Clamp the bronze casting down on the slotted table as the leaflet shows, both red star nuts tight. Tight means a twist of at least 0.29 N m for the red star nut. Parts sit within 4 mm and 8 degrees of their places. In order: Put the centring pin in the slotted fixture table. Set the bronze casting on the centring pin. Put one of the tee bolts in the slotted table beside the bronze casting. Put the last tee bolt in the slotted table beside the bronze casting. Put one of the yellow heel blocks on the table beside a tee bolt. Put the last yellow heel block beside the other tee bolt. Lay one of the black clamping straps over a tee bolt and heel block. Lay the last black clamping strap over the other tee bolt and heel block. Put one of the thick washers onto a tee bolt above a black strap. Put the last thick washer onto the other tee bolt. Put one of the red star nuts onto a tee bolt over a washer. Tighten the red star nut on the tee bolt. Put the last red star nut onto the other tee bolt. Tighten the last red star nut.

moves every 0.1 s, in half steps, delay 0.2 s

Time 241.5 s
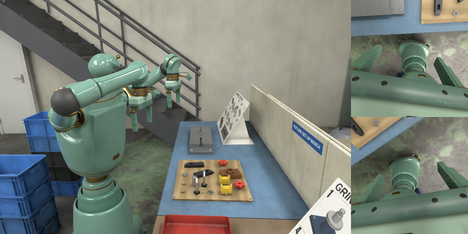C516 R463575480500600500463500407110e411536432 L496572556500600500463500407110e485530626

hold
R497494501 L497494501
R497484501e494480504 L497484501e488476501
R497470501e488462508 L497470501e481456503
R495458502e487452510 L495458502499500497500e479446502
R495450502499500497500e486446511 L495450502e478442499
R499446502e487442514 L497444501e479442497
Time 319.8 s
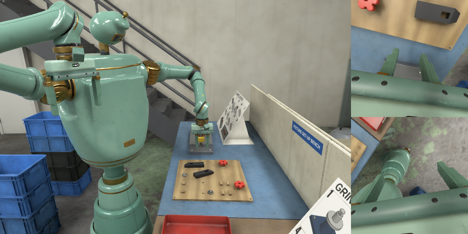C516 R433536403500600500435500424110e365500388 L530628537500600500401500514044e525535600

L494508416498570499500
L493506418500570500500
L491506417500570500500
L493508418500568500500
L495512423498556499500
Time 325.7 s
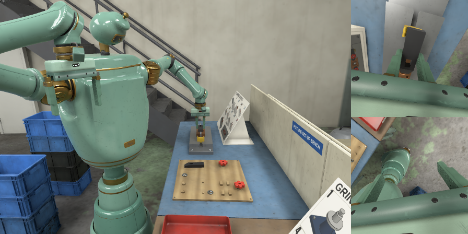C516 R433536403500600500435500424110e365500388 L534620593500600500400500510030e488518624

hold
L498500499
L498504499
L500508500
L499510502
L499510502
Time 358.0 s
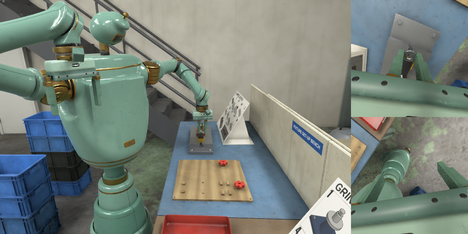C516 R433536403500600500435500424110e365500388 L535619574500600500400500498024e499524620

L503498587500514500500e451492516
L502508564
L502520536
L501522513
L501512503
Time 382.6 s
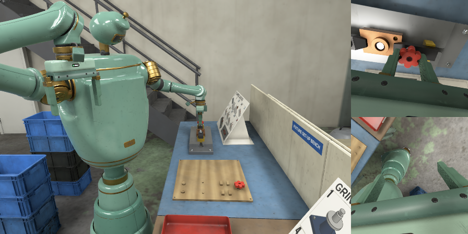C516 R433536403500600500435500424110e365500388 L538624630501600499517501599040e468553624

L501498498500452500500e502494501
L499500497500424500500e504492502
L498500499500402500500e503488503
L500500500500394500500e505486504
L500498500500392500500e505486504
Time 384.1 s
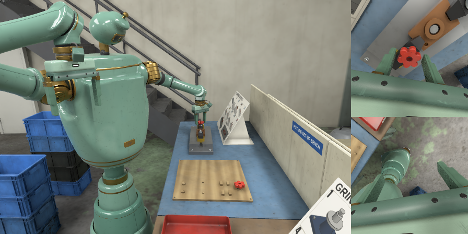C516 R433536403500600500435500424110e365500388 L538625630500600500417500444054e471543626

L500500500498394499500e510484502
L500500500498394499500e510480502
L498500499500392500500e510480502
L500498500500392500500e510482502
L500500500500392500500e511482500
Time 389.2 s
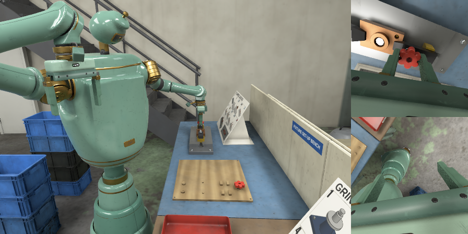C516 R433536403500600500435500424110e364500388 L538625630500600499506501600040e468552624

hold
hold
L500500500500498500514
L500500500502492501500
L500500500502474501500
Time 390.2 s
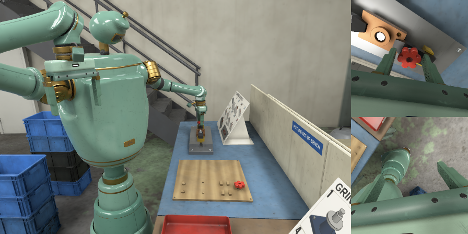C516 R433536403500600500435500424110e364500388 L538625630500600500473500596054e469551624

L501500498500392500500e503486503
L501500498500392500500e503484503
L500500500500392500500e505484504
L500498500500392500500e505482504
L500498500500392500500e503484503
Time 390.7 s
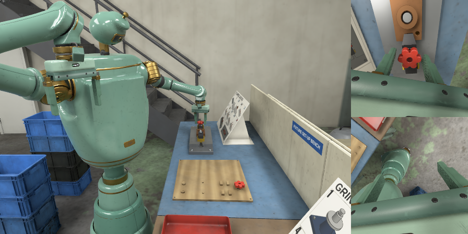C516 R433536403500600500435500424110e365500388 L538625630500600500404500529054e469548625

L498498499500392500500e507484503
L498500499500392500500e507484503
L500500500500394500500e507482503
L500500500500392500500e505484502
L500498500500392500500e510482502
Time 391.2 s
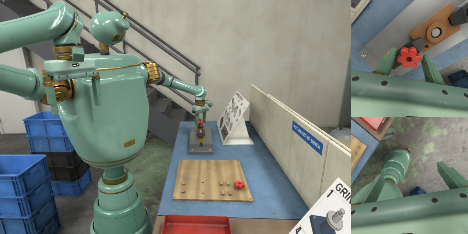C516 R433536403500600500435500424110e365500388 L538625630500600500423500436054e471543626

L497500501500392500500e510482502
L497500501500392500500e510482502
L500498500500392500500e508482501
L500498500498392499500e507482503
L500500500498392499500e511482500
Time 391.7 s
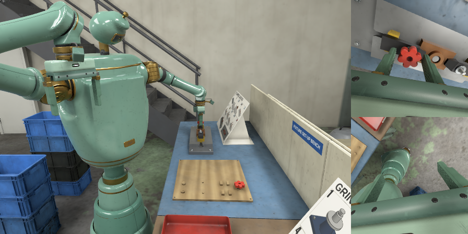C516 R433536403500600500435500424110e365500388 L538625630500600501512501401054e473538627

L500500500500392500500e511482500
L500498500500394500500e511480500
L498498499500394500500e511480500
L498500499500392500500e513480499
L500500500500394500500e512482499
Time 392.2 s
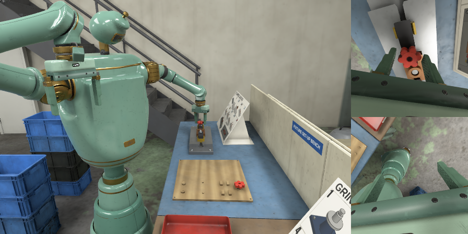C516 R433536403500600500435500424110e365500388 L538625630500600500590500456054e475533627

L500500500500412500500e507486499
L500498500500434500500
L499498502500462500500
hold
L500500500
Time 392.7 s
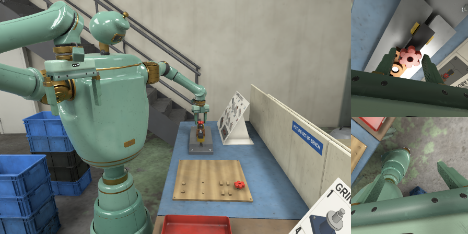C516 R433536403500600500435500424110e365500388 L538625630499600500595501533054e478529627

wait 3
L500500500500500500460
L500500500500500500460
L500500500500500500460
L500500500500500500490
L500498500500510500490
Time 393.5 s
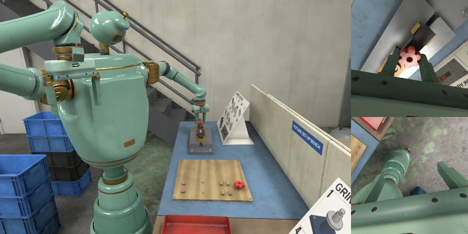C516 R433536403500600500435500424110e365500388 L538625630500600500594500535040e479528627

L498498499500528500490
L500498500500556500500e488512501
L500498500500586500500e484520502
L500498500498602499500e484522502
L498498499498608499500e488520501
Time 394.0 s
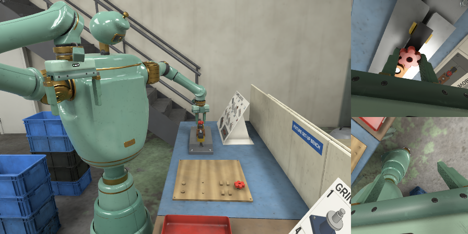C516 R433536403500600500435500424110e365500388 L538625630499600500599501514040e478530627

L498500499500610500500e487518501
L498500499500610500500e489520500
L500500500500608500500e489520500
L498498499500608500500e489520500
L498498499500610500500e492520499
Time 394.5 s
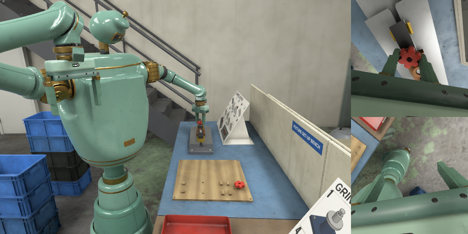C516 R433536403500600500435500424110e364500388 L538625630500600500567500426040e474535627

L498500499500610500500e492518499
L500500500499610502500e495516498
L500500500499610502500e493520497
L498500499499608502500e493520497
L498500499500608500500e493518497
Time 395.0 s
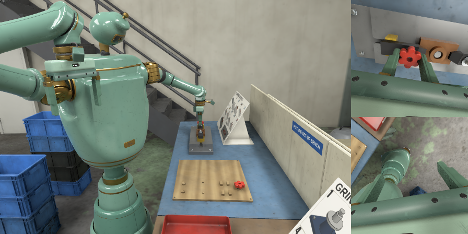C516 R433536403500600500435500424110e365500388 L538625630501600500473501404040e472540627

L498500499500610500500e493516497
L498500499500610500500e495516498
L498500499500608500500e495516498
L498498499501608503500e497516497
L498498499499610502500e500514496
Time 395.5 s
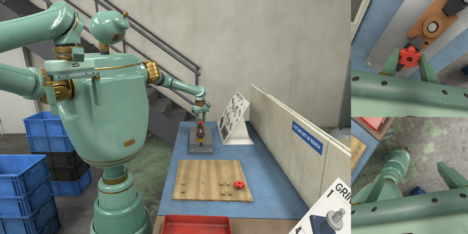C516 R433536403500600500435500424110e365500388 L538625630501600500404501472040e470545626

L497498501500610500500e495514496
L497498501500610500500e495514496
L497498501502610501500e497514497
L500498500501608503500e499512497
L499500502499608502500e500514496
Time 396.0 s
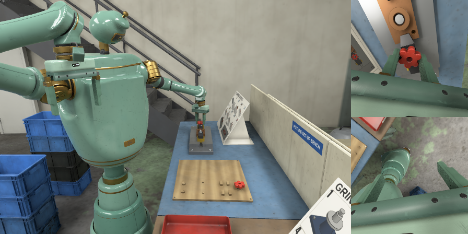C516 R433536403500600500435500424110e364500388 L538625630501600500425501566040e468549625

L497500501500600500500e497512497
L497500501501580498500e497508497
L500500500500552500500e499506497
L500500500501524503500
hold
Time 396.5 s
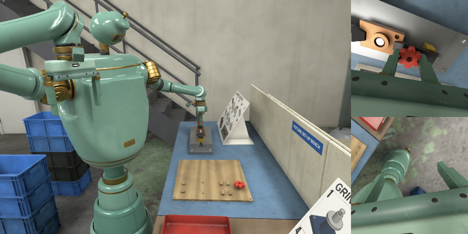C516 R433536403500600500435500424110e365500388 L538625630501600500506500600040e468553624

L498498499500500500500
hold
L500498500500500500500
L500498500500500500515
L500498500500498500514
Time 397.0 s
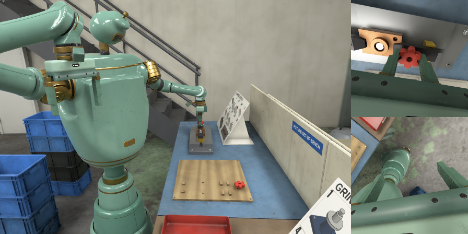C516 R433536403500600500435500424110e365500388 L538625630500600500516500599040e468553624

L500500500500484500500
L500500500500464500500
L500500500500436500500e501494503
L500498500500410500500e503492503
L500498500500392500500e503488503
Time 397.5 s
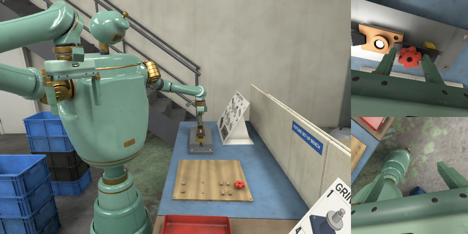C516 R433536403500600500435500424110e365500388 L538625630500600500503500600054e468552624

L499498502500388500500e505484504
L497500501500388500500e505484504
L500500500500388500500e505486504
L500500500500386500500e506484505
L500500500500386500500e505484504
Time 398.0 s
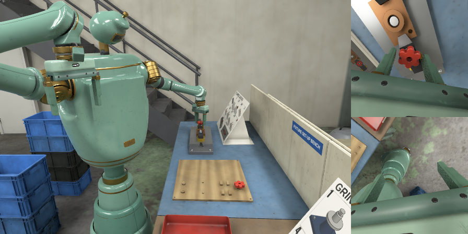C516 R433536403500600500435500424110e365500388 L538625630500600500421500562054e469549625

L500498500500388500500e507484503
L498498499500388500500e507482503
L498500499500386500500e507482503
L498500499500386500500e507484503
L500500500500388500500e505484502
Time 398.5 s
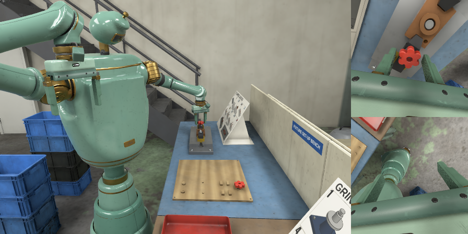C516 R433536403500600500435500424110e365500388 L538625630500600500407500463054e470544626

L500498500498388499500e507482503
L500498500498388499500e512480503
L500500500500388500500e510480502
L500500500500388500500e510482502
L499500502500386500500e508482501
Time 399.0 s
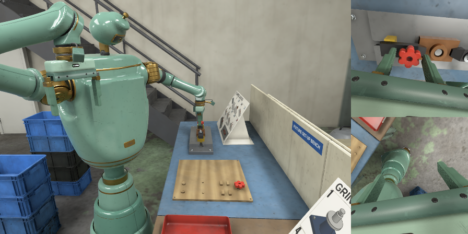C516 R433536403500600500435500424110e365500388 L538625630500600500485500401054e472540627

L500498500500386500500e511482500
L498498499500388500500e513480501
L498500499500388500500e511480500
L500500500498388499500e509480500
L500500500498386499500e513480499
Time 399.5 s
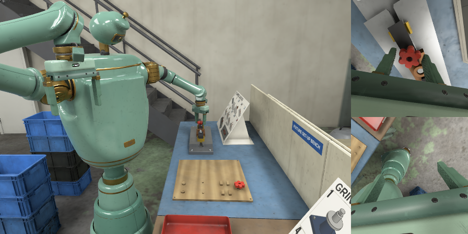C516 R433536403500600500435500424110e365500388 L538625630500600501578501437054e475535627

L500498500500386500500e512478499
L500498500500388500500e512478499
L500500500500388500500e514480498
L500498500500404500500e512482499
L500500500500434500500
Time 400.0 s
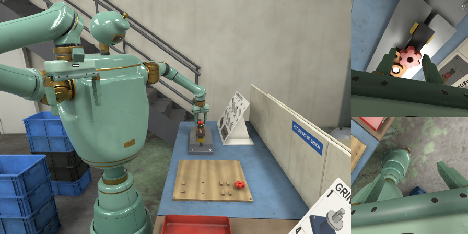C516 R433536403500600500435500424110e365500388 L538625630500600500593500536054e478529627

L500500500500454500500
L498500499500462500500
L498498499500462500500e515480496
L500498500500462500500e539454487
L502498501500460500500e570432472
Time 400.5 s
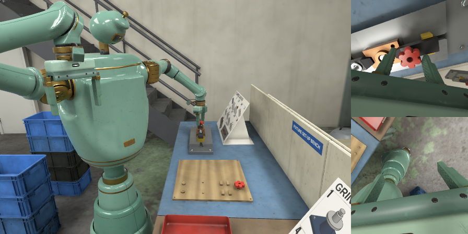C516 R433536403500600500435500424110e364500388 L538625630500600500555501583054e481525627

L500500500500456500500e583430461
L498502499500458500500e573450460
L497502501502474501500e541476477
Le512494492
hold
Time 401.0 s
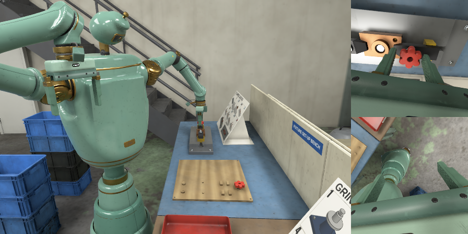C516 R433536403500600500435500424110e365500388 L538625629500600499520501598054e497511620

hold
L500498500500500500460
L500500500500500500460
L500500500500500500460
L498500499500500500490
